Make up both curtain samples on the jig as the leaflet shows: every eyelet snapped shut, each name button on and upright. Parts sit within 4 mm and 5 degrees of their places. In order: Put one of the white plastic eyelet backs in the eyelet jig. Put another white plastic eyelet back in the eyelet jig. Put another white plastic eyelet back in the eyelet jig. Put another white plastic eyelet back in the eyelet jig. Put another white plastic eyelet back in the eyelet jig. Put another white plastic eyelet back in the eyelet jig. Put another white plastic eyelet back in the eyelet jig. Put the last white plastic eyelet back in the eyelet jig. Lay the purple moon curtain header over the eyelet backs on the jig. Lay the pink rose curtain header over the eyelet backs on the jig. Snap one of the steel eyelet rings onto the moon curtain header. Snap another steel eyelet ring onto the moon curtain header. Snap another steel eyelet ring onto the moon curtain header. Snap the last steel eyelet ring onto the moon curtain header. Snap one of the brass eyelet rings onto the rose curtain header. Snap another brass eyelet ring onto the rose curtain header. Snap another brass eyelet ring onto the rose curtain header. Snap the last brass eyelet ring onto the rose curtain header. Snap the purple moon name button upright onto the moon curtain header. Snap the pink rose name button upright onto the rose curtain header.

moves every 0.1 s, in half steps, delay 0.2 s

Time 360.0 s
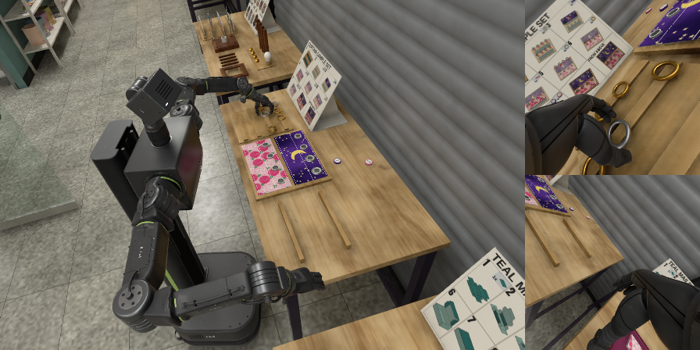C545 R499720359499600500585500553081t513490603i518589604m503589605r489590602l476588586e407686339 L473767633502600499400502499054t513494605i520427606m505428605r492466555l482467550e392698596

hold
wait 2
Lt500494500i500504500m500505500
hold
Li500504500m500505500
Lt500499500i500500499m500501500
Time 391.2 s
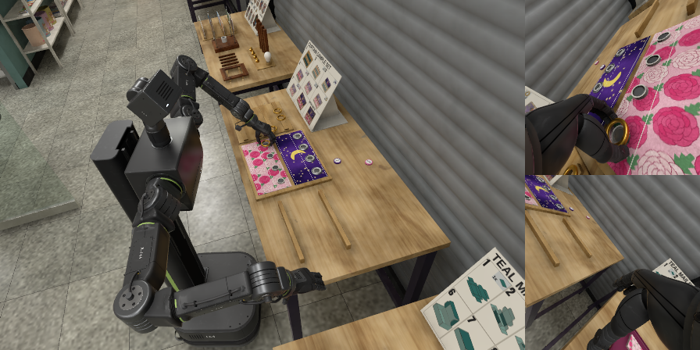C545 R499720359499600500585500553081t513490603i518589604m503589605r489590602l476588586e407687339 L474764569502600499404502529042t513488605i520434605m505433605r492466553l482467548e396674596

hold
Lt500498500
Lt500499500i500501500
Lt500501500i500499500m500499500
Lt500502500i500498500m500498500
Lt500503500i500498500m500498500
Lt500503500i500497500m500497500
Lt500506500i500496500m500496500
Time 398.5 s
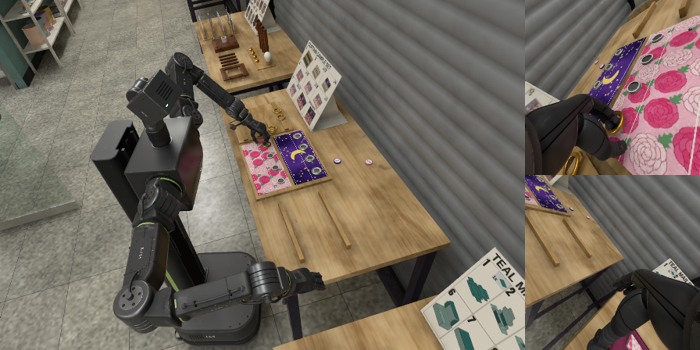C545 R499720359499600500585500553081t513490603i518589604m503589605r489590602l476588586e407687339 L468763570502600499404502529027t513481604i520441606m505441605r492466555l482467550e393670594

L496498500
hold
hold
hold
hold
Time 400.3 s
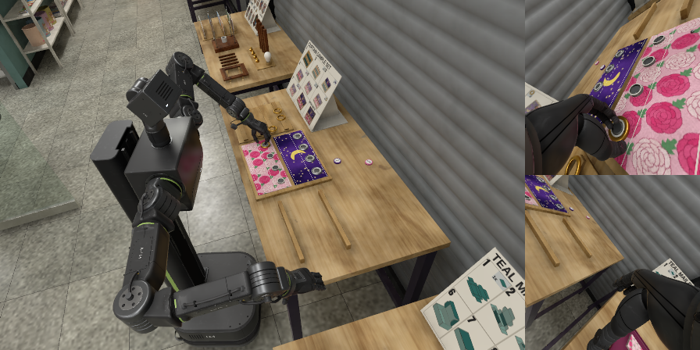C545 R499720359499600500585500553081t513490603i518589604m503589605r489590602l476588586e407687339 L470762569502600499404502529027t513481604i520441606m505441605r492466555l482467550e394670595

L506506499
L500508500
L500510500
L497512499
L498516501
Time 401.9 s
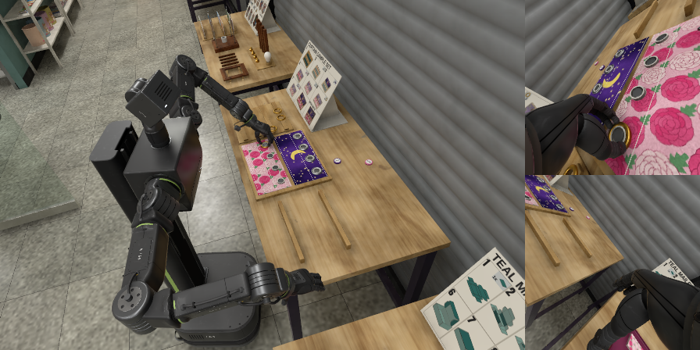C545 R498720358500600501585500553081t513490603i518589604m503589605r489590602l476588586e407687339 L473763568502600499404502529028t511482605i520441606m506441604r492466555l482467550e396674596

L501492502
hold
L497496499t501497499
Lt498500500m499501499
Li501500500
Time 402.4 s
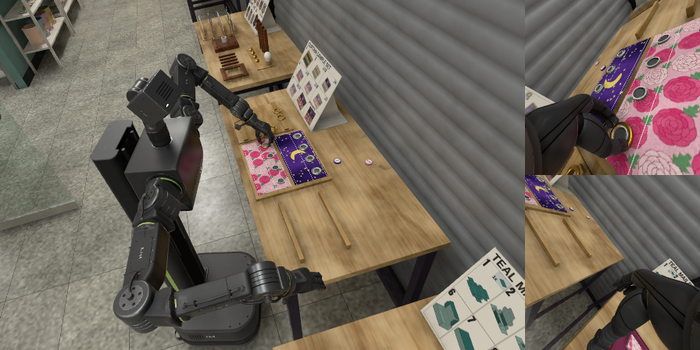C545 R499720359499600500585500553081t513490603i518589604m503589605r489590602l476588586e407687339 L473763568502600499404502529027t515479605i519441606m506440606r492466555l482467550e396673596

Lt497502500m500501499
L500492504t499506500i500496500m500496500
L500480509t499511500i500490500m500490500
L505476529500496500500t500513500i500488500m500488500
L511482559500494500500e519462493
L521492588500490500500e519476497
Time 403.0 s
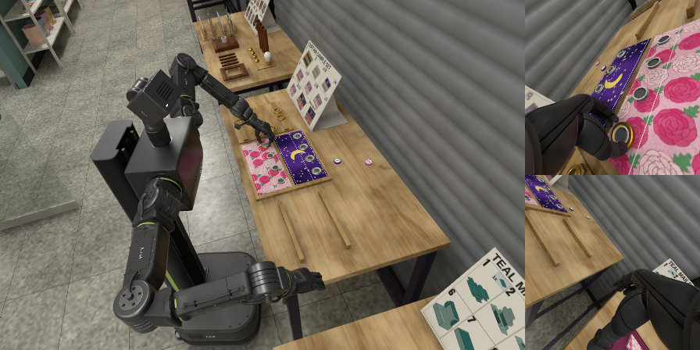C545 R499720359499600500585500553081t513490603i518589604m503589605r489590602l476588586e407687339 L474761569502600499404502529041t513487605i520434606m505434606r492466555l482467550e396670595

L528498611502486499500m500498500
L529500622502484499500
L527498627499484498500
L525496628499484498500
L527496627499484498500
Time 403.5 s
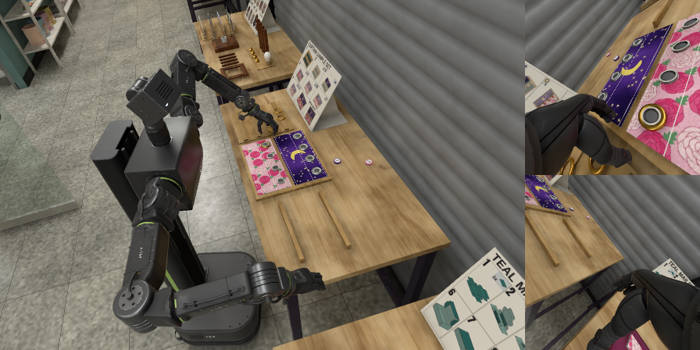C545 R499720359499600500585500553081t513490603i518589604m503589605r489590602l476588586e407686339 L478760585502600499402502522054t513494605i520428606m505427605r492466555l482467550e398669595

L530498628502484499500
L531500627502484499500
L530500628503484501500
L528500629503482501500
L526502621502484499500
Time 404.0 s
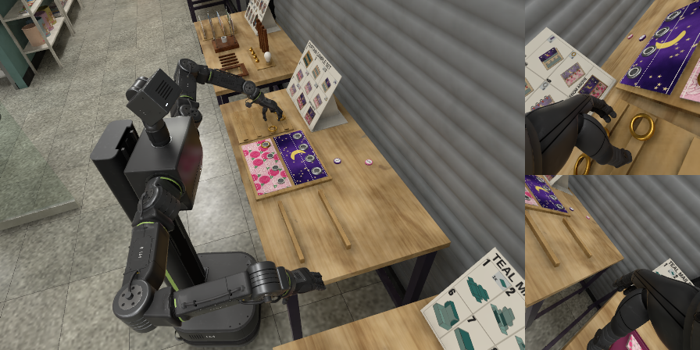C545 R499720359499600500585500553081t513490603i518589604m503589605r489590602l476588586e407686339 L484759611502600499401502511054t513494605i520428606m505427605r492466555l482467550e398680597

L523504605502486499500
L517512576502490499500
L510524547
L502532521503496501500
L499532507
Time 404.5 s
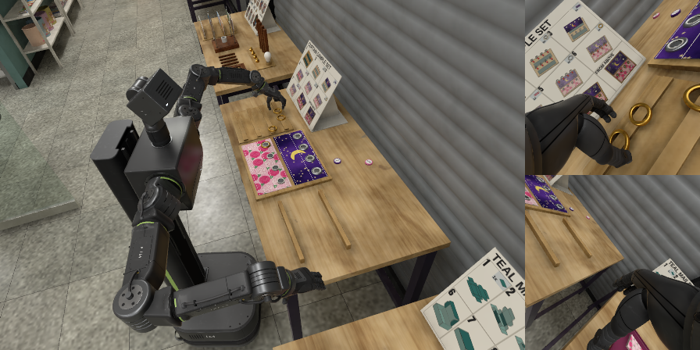C545 R499720359499600500585500553081t513490603i518589604m503589605r489590602l476588586e407686339 L490760634502600499400502501054t513494605i520428606m505427605r492466555l482467550e409688598

L498526501
L497522499
L497516499
L498512501
L500508500
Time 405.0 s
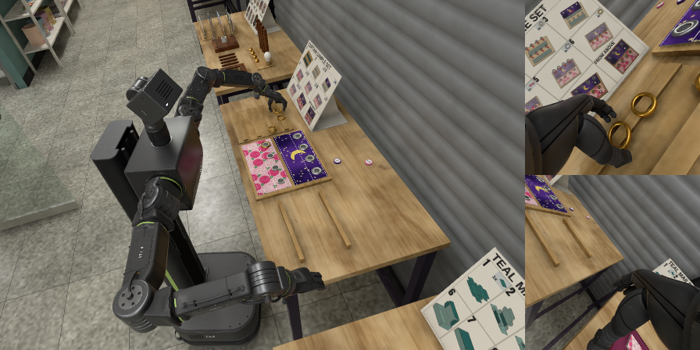C545 R499720359499600500585500553081t513490603i518589604m503589605r489590602l476588586e407686339 L490766637502600499400502499054t513494605i520428606m505427605r492466555l482467550e414691598

hold
hold
L497500499
hold
hold
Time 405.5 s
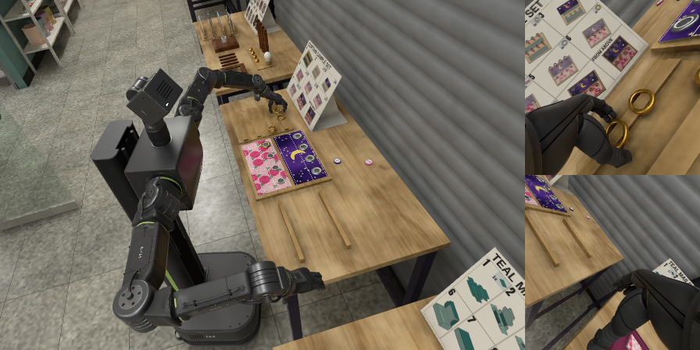C545 R499720359499600500585500553081t513490603i518589604m503589605r489590602l476588586e407686339 L490768637502600500400502499054t513494605i520428606m505427605r492466555l482467550e415691598

Lt500498500i500502500m500503500
Lt500496500i500504500m500505500
Lm500505500
Lt500496500i500504500m500504500
Lt500496500
Lt499500500i500500499m500501500
Lt500497500i500501500m500502500r500500499
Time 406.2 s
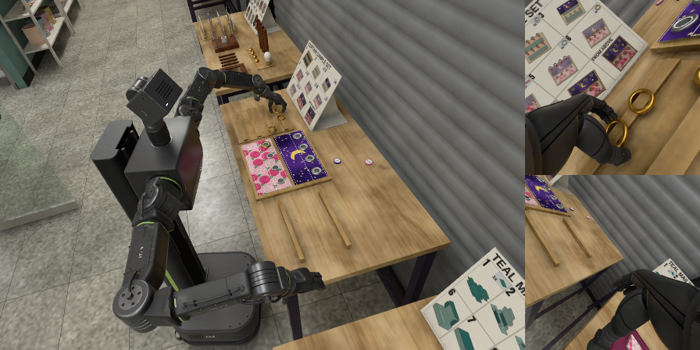C545 R499720359499600500585500553081t513490603i518589604m503589605r489590602l476588586e407686339 L490768637502600500400502499046t513491605i520433606m505433605r492466555l482467550e414691598

Li500502500r500500498l500500499
Ll500500498
Lm500502500
Lt500497500i500501500r499499499
hold
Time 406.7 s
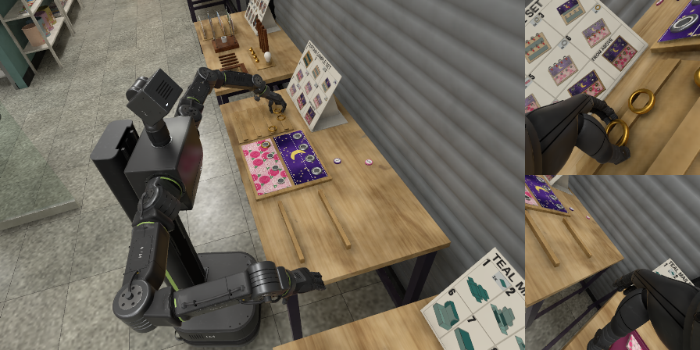C545 R499720359499600500585500553081t513490603i518589604m503589605r489590602l476588586e407686339 L490768637502600500400502499043t513490605i520435605m505435606r492466553l482467548e415691598

Lm500502499
Lt500496499
Li500501500
Lm500502500
L499496498t500497500
L499490498t499498500
L499486498
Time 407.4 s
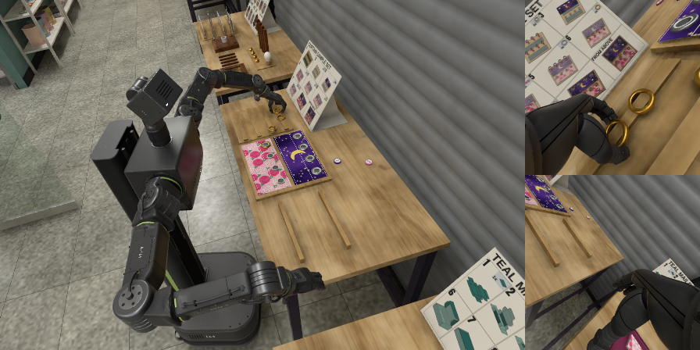C545 R499720359499600500585500553081t513490603i518589604m503589605r489590602l476588586e407686339 L490768637502600500400502499041t513489604i520435605m505435605r491465553l482467548e415691598

L500476500t500498500
L500466500t500499500
L496462487r500500501l501500501
L492464461500504500500
L488474430499508498500m500501500
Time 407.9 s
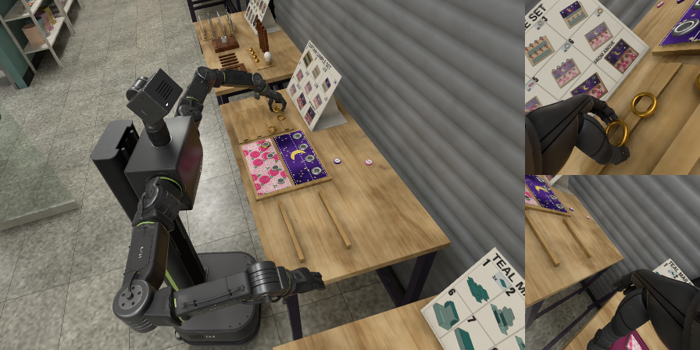C545 R499720359499600500585500553081t513490603i518589604m503589605r489590602l476588586e407686339 L491765637502600500400502499042t513489604i520436605m505435606r491465553l482467548e413690598

L485484407499510498500
L483492393500510500500
L484496385498510501500
L485496383498512501500
L484498381497512499500r500501501
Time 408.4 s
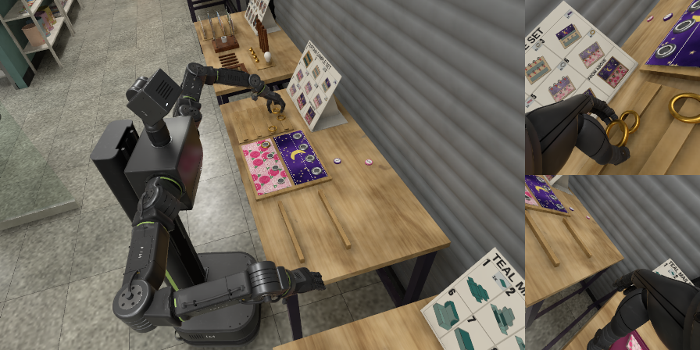C545 R499720359499600500585500553081t513490603i518589604m503589605r489590602l476588586e407686339 L489760624502600500400502504042t513490604i520436605m505435606r491466554l482467549e404684598

L483498384497512499500
L485500383497512499500
L483500384498512501500i500499500
L479500381498512501500e502470495
L478500379498512501500
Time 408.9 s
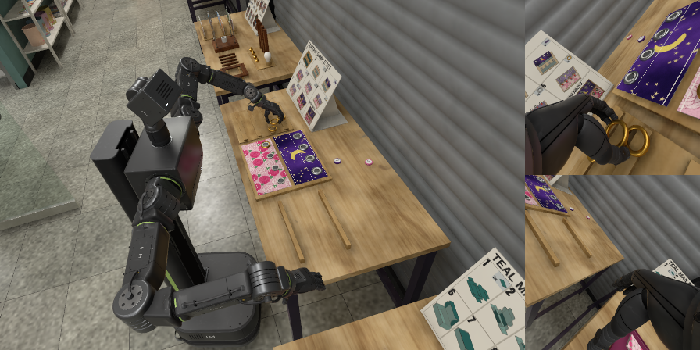C545 R499720359499600500585500553081t513490603i518589604m503589605r489590602l476588586e407686339 L486760601502600500401502511042t513490604i520436605m505435606r491466555l482467549e400677597

L480500378497512499500i500501500
L481502380497512499500t500497500m500502499r500500499
L484502381499512498500m500503499
L485502383500512500500
L485500383500512500500m500502500
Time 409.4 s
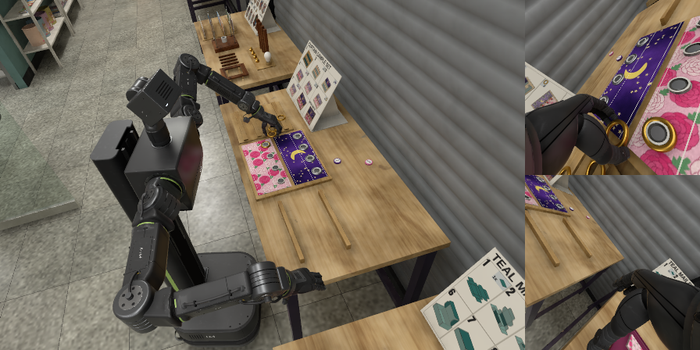C545 R499720359499600500585500553081t513490603i518589604m503589605r489590602l476588586e407686339 L481760575502600499402502520042t513490604i520436605m505435605r491466554l482467549e399675597

L485500389500510500500
L485498402497510499500t500498500
L488504426
L490516453498506501500
L496522478
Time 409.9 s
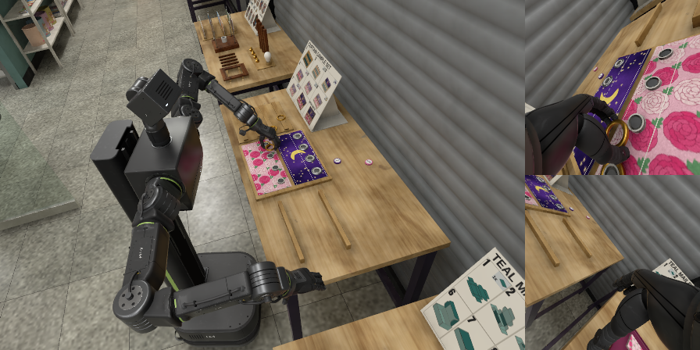C545 R499720359499600500585500553081t513490603i518589604m503589605r489590602l476588586e407686339 L479761554502600499404502527042t513489604i520436605m505435606r491466554l482467549e402680598

L496520493500502500500
L497514499
L497508499
hold
hold
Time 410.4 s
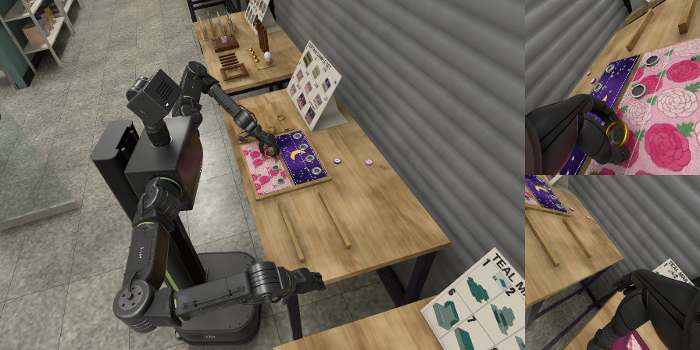C545 R499720359499600500585500553081t513490603i518589604m503589605r489590602l476588586e407686339 L478764548502600499404502529042t513490604i520436605m505435606r491466554l482467549e405684598

hold
L500500500
Lr500500501
L501500497
L501500497
hold
L500500500
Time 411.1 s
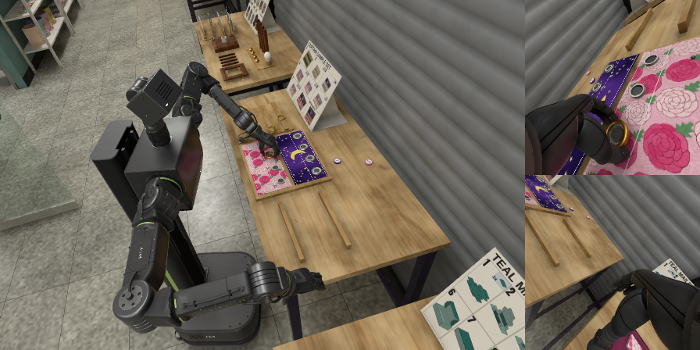C545 R499720359499600500585500553081t513490603i518589604m503589605r489590602l476588586e407686339 L478765548502600499404502529042t513490604i520436605m505435606r491466555l482467549e406684598

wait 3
Lt500499500m500501500
hold
Lt500501500i500499500m500499500
Li500498500
Lt500503500i500497500m500498500
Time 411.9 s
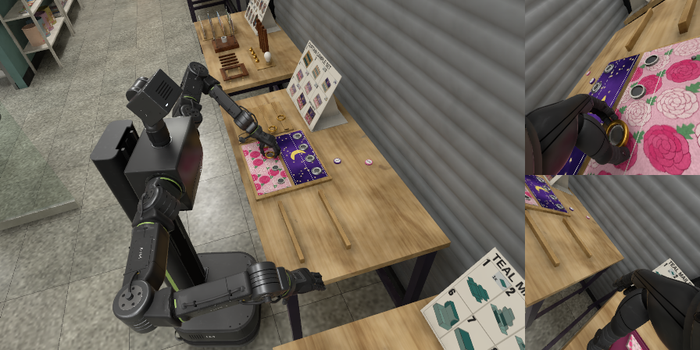C545 R499720359499600500585500553081t513490603i518589604m503589605r489590602l476588586e407686339 L479765548502600499404502529042t513490604i520436605m505435606r491466555l482467549e406684598

Lt500504500i500497500m500497500
Lt500506500i500494500m500494500
Lt500506500l500500501
hold
hold
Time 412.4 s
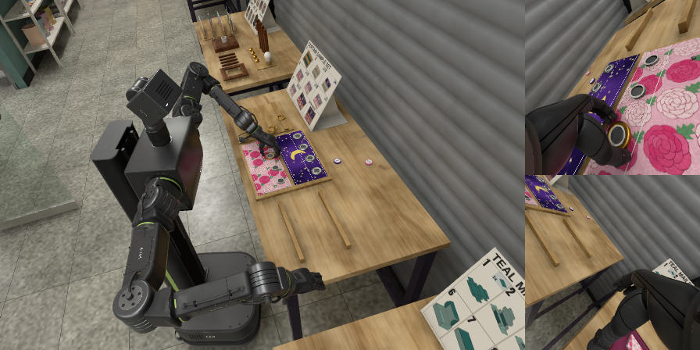C545 R499720359499600500585500553081t513490603i518589604m503589605r489590602l476588586e407686339 L479765548502600499404502529052t513494604i520430606m505430606r491466555l482467549e406684598

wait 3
L498494501t500499500
L498488501
L498486501t500498500
L500488500t500497500m500500499
hold
hold
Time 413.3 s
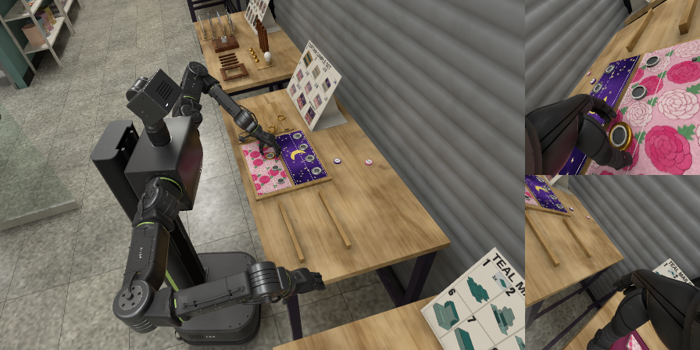C545 R499720359499600500585500553081t513490603i518589604m503589605r489590602l476588586e407686339 L479763548502600499404502529056t513496604i520428605m505428606r491466555l482467550e405683598

hold
hold
Lt500494500i500505500m500505500
L496500502t500489500i500511500m500511500
Lt500488500i500512500m500512500
Lt500495500i499502500m500502500
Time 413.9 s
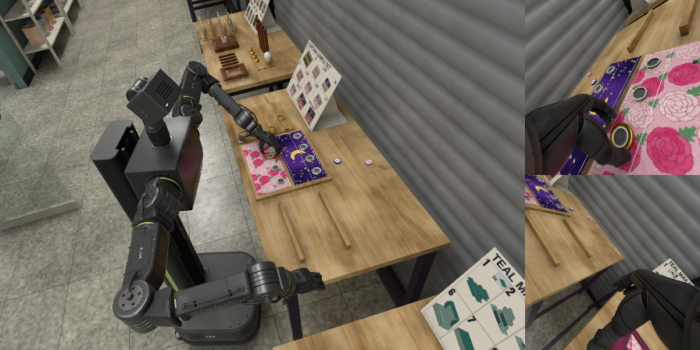C545 R499720359499600500585500553081t513490603i518589604m503589605r489590602l476588586e407686339 L479763548502600499404502529048t513491605i520431606m505431605r491466555l482467550e405683598

Lt501483496i499507498m500507498r500500499l500500499
Lt500498500i500502500m500502500r500500501l500500501
Lt500492498i500507499m500505499r500499500l501500500
Lt502482494i499511497m500510497r500500498l500500498
Lt500504501i500498500m500499501r500500501l500500501
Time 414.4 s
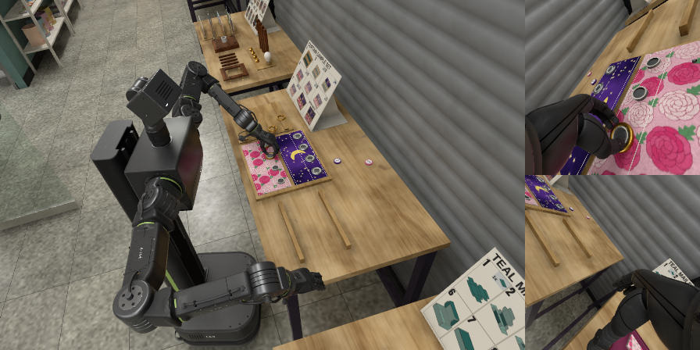C545 R499720359499600500585500553081t513490603i518589604m503589605r489590602l476588586e407686339 L479763548502600499404502529022t513476603i520442605m505442604r492466555l482467550e405683598

L500500500r500500501l500500501
L500502500i501493502
L498506501
L496508502
L496510502
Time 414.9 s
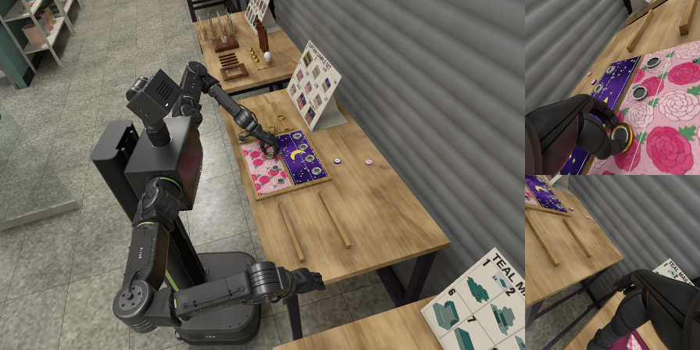C545 R499720359499600500585500553081t513490603i518589604m503589605r489590602l476588586e407686339 L479763548502600499404502529026t513479604i520441605m505441605r492466556l482467550e405683598

L496514502
L498516501t500502501
L499518503
Lt501503501
L500520504
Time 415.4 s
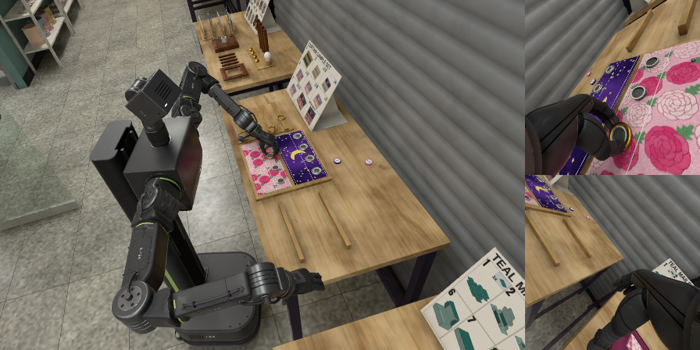C545 R498720358500600501585500553081t513490603i518589604m503589605r489590602l476588586e407686339 L478763547502600499404502529025t511479604i520441605m505441605r492466556l482467550e406684598

Lt502504501
hold
Lt503505502
L500516504
L500510504t504506502
L500504504
L500498504
L499494503t504507502
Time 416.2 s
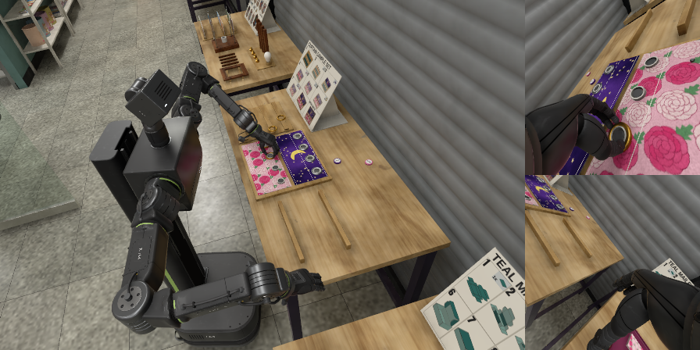C545 R498720358500600501585500553081t513490603i518589604m503589605r489590602l476588586e407686339 L478763547501600499404502529025t511478604i520441605m505441605r492466556l482467550e406684598

hold
Lt502505501
Lt499500500
Lt498496499
Lt497496499
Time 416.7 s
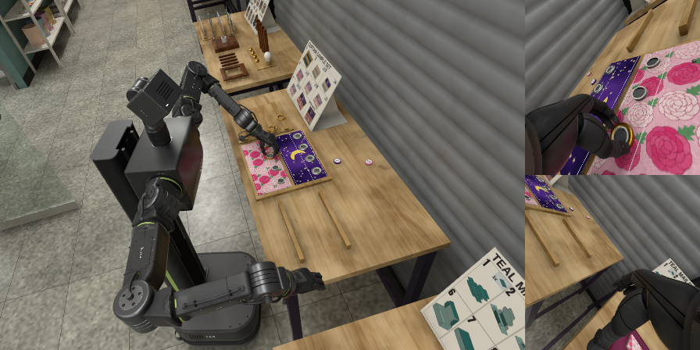C545 R499720359499600500585500553081t513490603i518589604m503589605r489590602l476588586e407686339 L478763548502600499404502529032t515485606i520441605m505441605r492466556l482467550e405683598

L499498503t498499499i500498500m500498500
L501486506t499506499i500493500m500492500
L504476518500498500500t500512500i500487500m500487500
L509476545500494500500
L514486578500490500500e471480496
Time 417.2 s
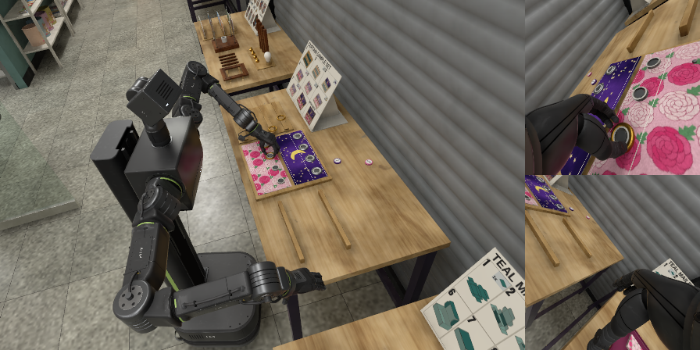C545 R499720359499600500585500553081t513490603i518589604m503589605r489590602l476588586e407686339 L479762548502600499404502529033t513483605i520438605m505438605r492466556l482467550e405683598

L519496607500486500500
L523500624500486500500
L526500634500484500500
L528500638502484499500
L528500638502484499500
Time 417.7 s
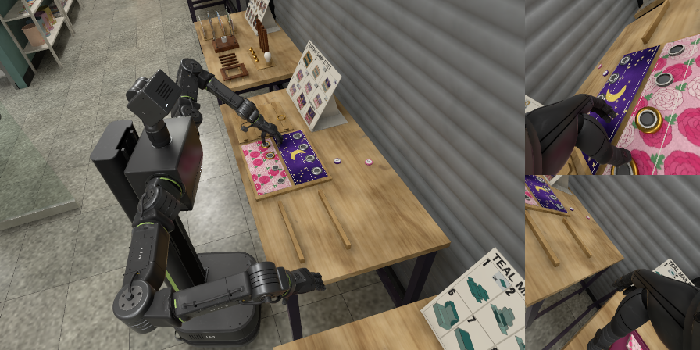C545 R499720359499600500585500553081t513490603i518589604m503589605r489590602l476588586e407687339 L482759563501600499403502523053t513494605i520428605m505428605r492466556l482467550e400678597

L528498638502484499500
L526498639501484497500
L527496641501482497500
L525498641501482497500
L525500637502484499500
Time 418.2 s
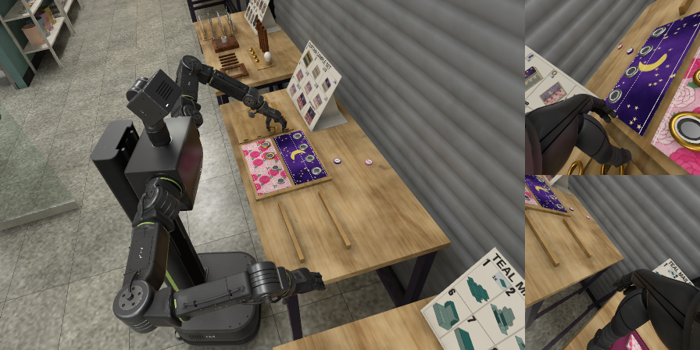C545 R499720359499600500585500553081t513490603i518589604m503589605r489590602l476588586e407687339 L488760591501600499401502512054t513494605i520428605m505428605r492466556l482467550e402676597

L523504623502486499500
L518508600502488499500
L510520566
L504530536
L502534513
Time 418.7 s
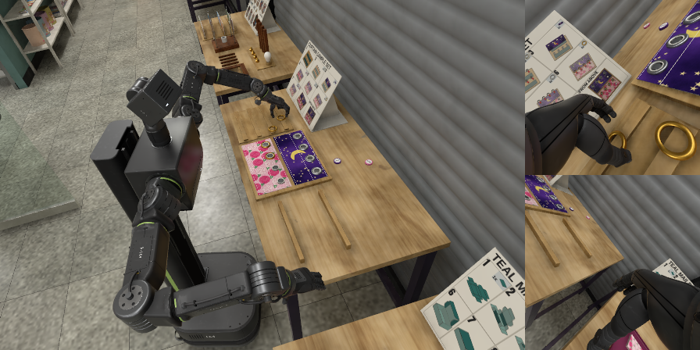C545 R499720359499600500585500553081t513490603i518589604m503589605r489590602l476588586e407687339 L493760617502600499400502501054t513494605i520428605m505428605r492466556l482467550e406683598

L499530503
L499524498
L497518499
L497512499
L496510497
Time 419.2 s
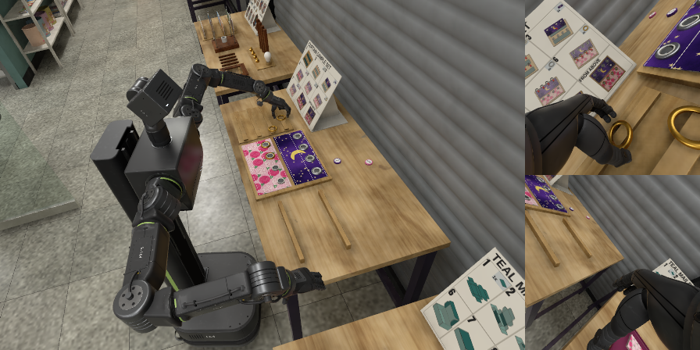C545 R499720359499600500585500553081t513490603i518589604m503589605r489590602l476588586e407687339 L494766622503600500400503500054t513494605i520428605m505428605r492466556l482467550e410687598

hold
L498504496
hold
hold
hold
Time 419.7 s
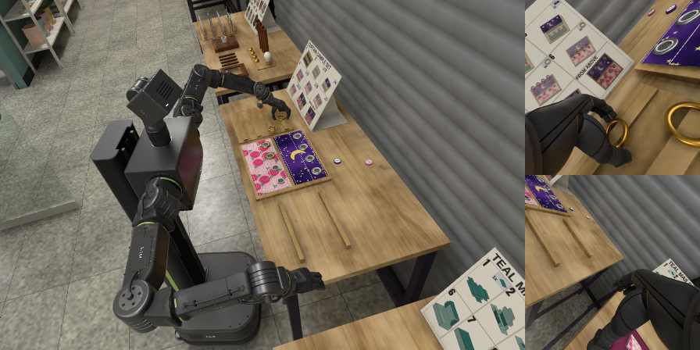C545 R499720359499600500585500553081t513490603i518589604m503589605r489590602l476588586e407687339 L494768621503600500400503500054t513494605i520428605m505428605r492466556l482467550e410688598

Lt501499500i500503500m500503500
Lt501497500i500505500m500505500
Li500505500m500505500
Li500504500m500504500
L500500500t500496500
hold
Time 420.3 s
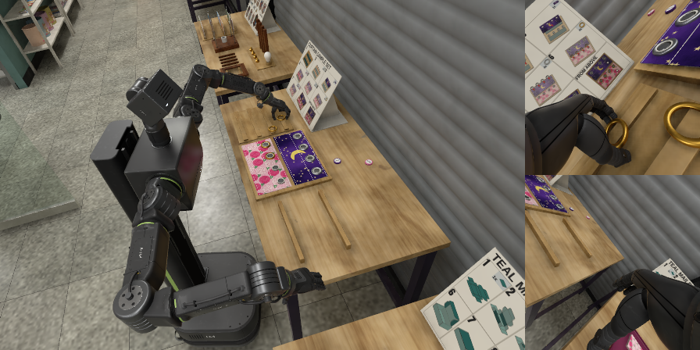C545 R499720359499600500585500553081t513490603i518589604m503589605r489590602l476588586e407687339 L494768621502600500400502500048t512493605i520433605m505433605r492466556l482467550e410688598

hold
Lt500496500
Lt501500500
Lt501497500i500502500m500502500r500500499l500500499
Lr500500498l500500498
Lr500500498
Li500502500m500502500r500500498
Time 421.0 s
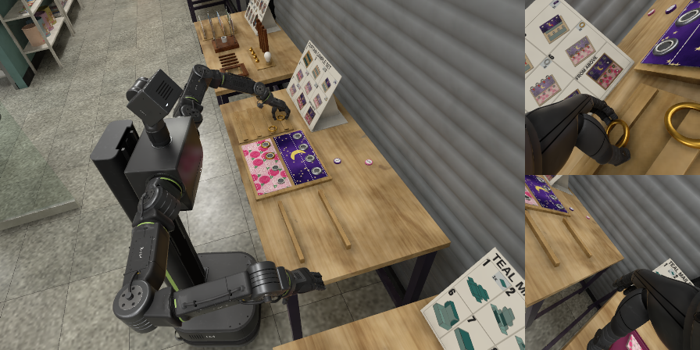C545 R499720359499600500585500553081t513490603i518589604m503589605r489590602l476588586e407687339 L494768621502600500400502500044t512491605i520435605m505435605r492466555l482467550e411688598

Lt500496500
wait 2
L498498501
L498494501
L498488501i500501500l500500499
L497482499
L497470499t501497500
